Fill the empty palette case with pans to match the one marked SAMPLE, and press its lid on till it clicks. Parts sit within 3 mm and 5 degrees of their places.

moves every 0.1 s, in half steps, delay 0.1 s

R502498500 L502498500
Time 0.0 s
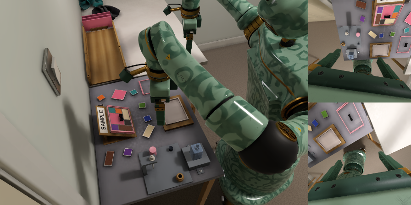C549 R529632441500600500502500600110e558593506 L500622350499600499503501600110e545584295

R502492500 L502492500
R504478500e506482498 L504478500e514468504
R506462500500500502500e512464498 L506460500500500502500e524446508
R506448500e516452496 L508444500e524436512
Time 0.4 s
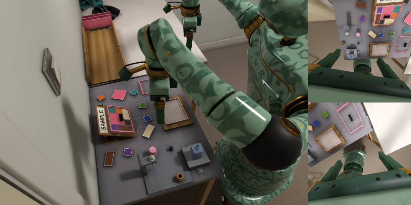C549 R529629441500600500502500600110e559591505 L500619350499600499503501600110e546581295

R504444500e516448492 L506442500e520440516
R500450500e514450492 L500450500e516446514
R500454500e514450494 L498454500e514452514
R500458500e514454494 L500458500e512456512
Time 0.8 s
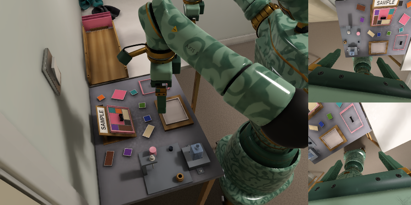C549 R530618441499600500502500600110e562580504 L501607350499600499503501600110e551568298

R500462500e512458494 L500462500e510460510
R498468500e510462494 L498468500e506464510
R498476500e508466496 L496478500500500500500e504470506
R500492500500500498500 L498494500
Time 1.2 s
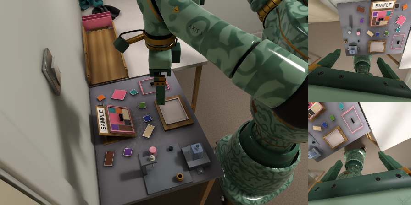C549 R529610441499600500502500600110e565571503 L500599350499600499503501600110e553559301

hold
R498502500500500500500
L500496498500500500500
hold
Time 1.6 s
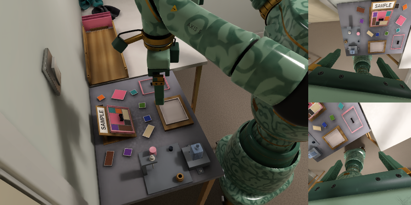C549 R529610441500600500502500600110e565569503 L500600350499600499503501600110e553558301

hold
B502499502
B505496506
B508494510
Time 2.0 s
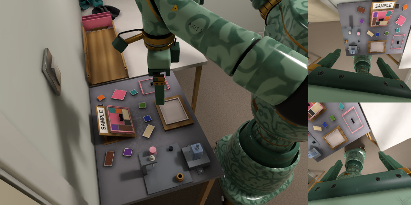C549 R529610441499600500501500600110e564569503 L500599349499600499502501600110e553558301

B511492513
B514491516
B517489520
R500498500 B519487523
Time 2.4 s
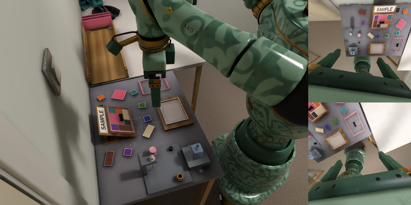C549 R521610440499600500497500600110e556569503 L497599347499600499498501600110e552558301

B521486524
L502498502 B523485526
B523485527
B524484528
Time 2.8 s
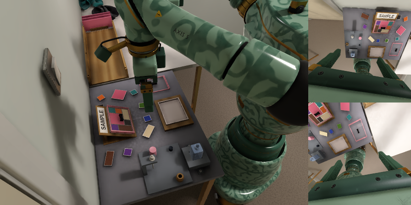C549 R509610438500600500490500599110e539569503 L491599344499600499491501600110e549558301

B524484528
B524484527
B523485526
B521486525
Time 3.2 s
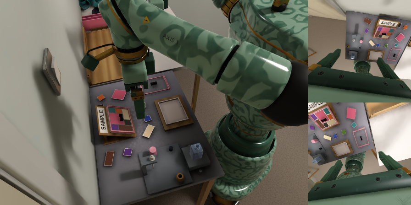C549 R495610434500600500482500598110e520569501 L485599339499600499483501599110e547558301

B520487523
B518488520
B515490517
B512492514
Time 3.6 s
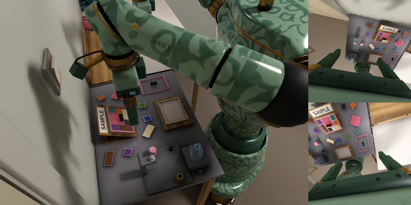C549 R485610430500600500476500597110e505569499 L481599334499600499477501597110e545558301

B509494511
B506496508
hold
hold
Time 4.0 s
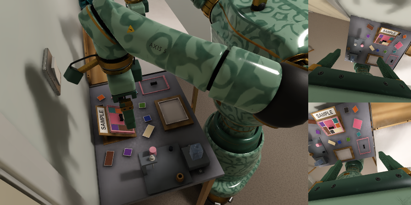C549 R480610428500600500473500596110e497569497 L479599332500600499474501596110e544558301

hold
E495503
E475512
E449525
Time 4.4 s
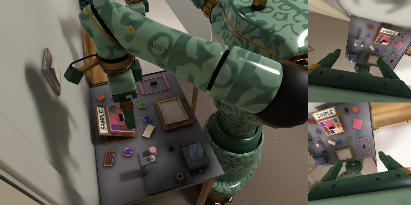C549 R480610428500600500473500596110e497569497 L479599332499600499474501596110e544558301

E430534
E432533
E454523
hold
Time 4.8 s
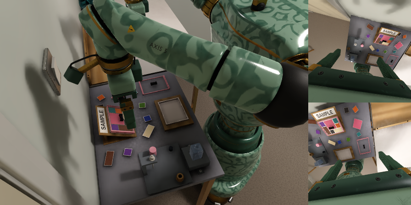C549 R480610428500600500473500596110e497569497 L479599332499600499474501596110e544558301

hold
hold
hold
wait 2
L496524506500504500460
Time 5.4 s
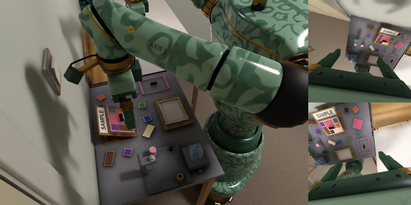C549 R480610428500600500473500596110e497569497 L479599332499600499474501596110e544558301

L492554512500508500460
L489582516500512500460
L487598518500514500471
L487604520500516500500
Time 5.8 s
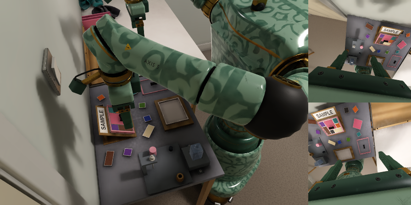C549 R480610428500600500473500596110e497569497 L477612335500600499480501598070e541563299

L487604520500518502500
L487606520500516502500
L485606523500516500500
L485608525500516500500
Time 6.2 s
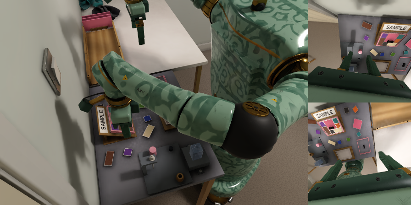C549 R481610428500600500473500596110e497569497 L474635339500600499492501600041e535575298

L483606525500516502500
L483606523502516502500
L483604521502516502500
L485606523500516502500
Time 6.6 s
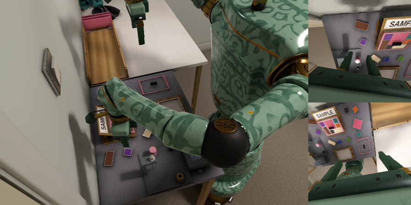C549 R481610428500600500473500596110e497569497 L470658344500600500504500600041e529589300

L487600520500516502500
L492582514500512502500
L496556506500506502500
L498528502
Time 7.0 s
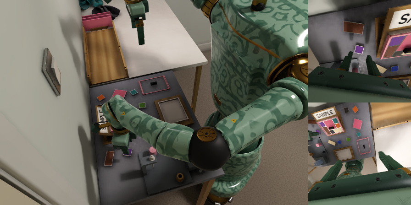C549 R480610428500600500473500596110e497569497 L468677348500600500514500599041e525603305

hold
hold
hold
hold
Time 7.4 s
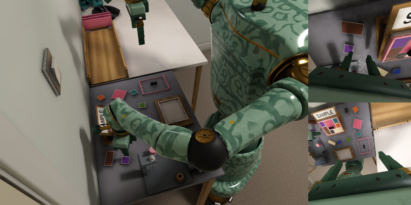C549 R480610428500600500473500596110e497569497 L468680348499600500514500599041e525606306

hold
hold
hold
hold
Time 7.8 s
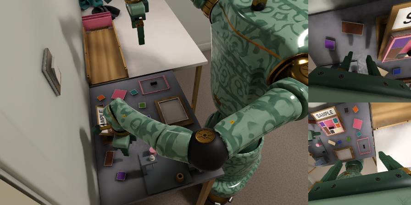C549 R480610428500600500473500596110e497569497 L468680348499600500514500599041e525606306

L497496482
L491492460500502500500
L486492434
L485496422
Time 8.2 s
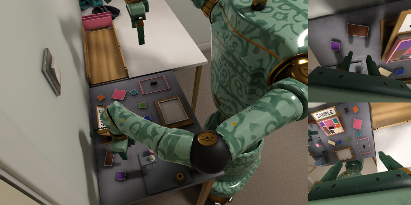C549 R480610428500600499473500596110e497569497 L466679343499600500515500599041e525605304

L488502432
L488506452498500500500
L493504478
hold
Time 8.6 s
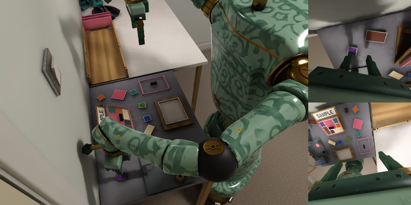C549 R480610428500600500473500596110e497569497 L463679330499600499515501599041e528607300

L502498500500500500500
hold
L500500496
L499508482
L499518470500498500500
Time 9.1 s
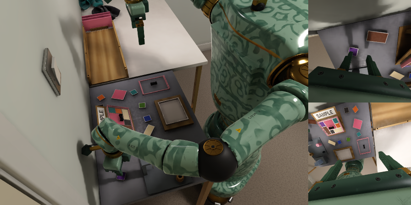C549 R480610428500600500473500596110e497569497 L463680330499600499515501599041e528607300

L499526474
L500528486
L502518496
L500506498
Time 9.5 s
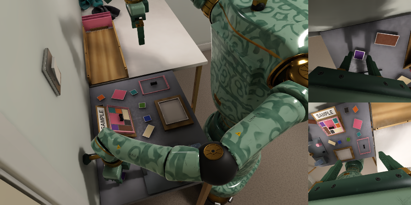C549 R480610428500600500473500596110e497569497 L463685325500600500514500599041e529610300

hold
hold
L502498502500500500479
hold
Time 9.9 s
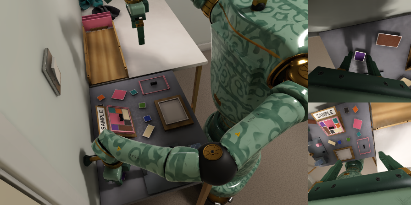C549 R480610428500600500473500596110e497569497 L463686324500600499514501599041e529611300

hold
hold
L500496500
L502474502500498500500
L506450506500496500490e504464490
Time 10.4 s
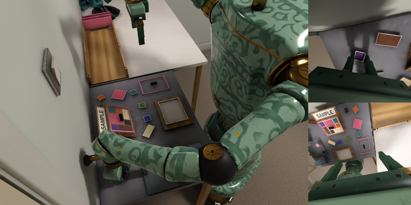C549 R480610428500600500473500596110e497569497 L463685325500600500514501599028e529611300

L519432521500492500500e507450484
L533428541500488500500e511448482
L550446560500486500500e510454486
L558468574500484498500
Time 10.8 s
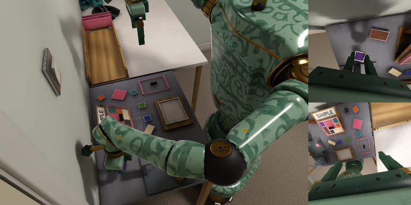C549 R480610428500600500473500596110e497569497 L467673329499600499509501600028e530602297

L565484584500484498500
L567492586502486498500
L569498588502486498500
L569498590502486498500
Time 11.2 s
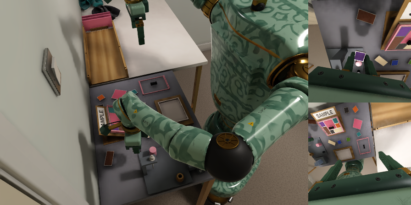C549 R480610428500600500473500596110e497569497 L479668345499600499498501600028e531595296

L569498590500486498500
L567498590500486498500
L567500590502486500500
L565504586502486500500
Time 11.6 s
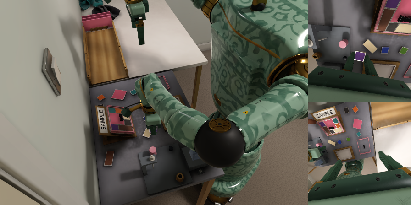C549 R480610428500600500473500596110e497569497 L493668364499600498487501599028e527591303

L563516582502486500500
L557532576500486498500
L538542549500490498500
L519544521502494500500
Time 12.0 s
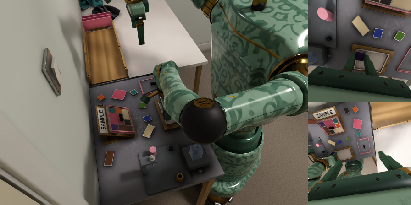C549 R481610428500600500473500596110e497569497 L506672381500600499477501597028e521590314

L504526506
hold
L500500500
hold
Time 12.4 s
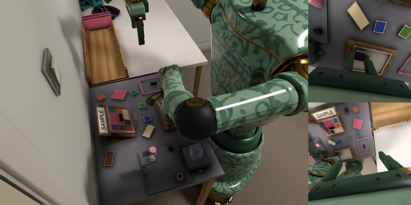C549 R480610428500600500473500596110e497569497 L509678384500600499474500597028e519594317

hold
L500510498
L500520496
L500518498
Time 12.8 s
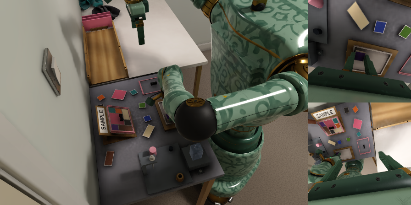C549 R481610428500600500473500596110e497569497 L508679383500600499474501597028e519594317

L500512498
L500508496
L498506492
hold
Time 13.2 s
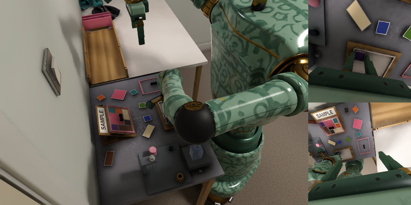C549 R480610428500600499473500596110e497569497 L508682383500600499475501597028e519597317

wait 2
L502500500500500500540
L502500500500500500540
L502500500500500500540
L502500500500500500540
L502500500500500500540
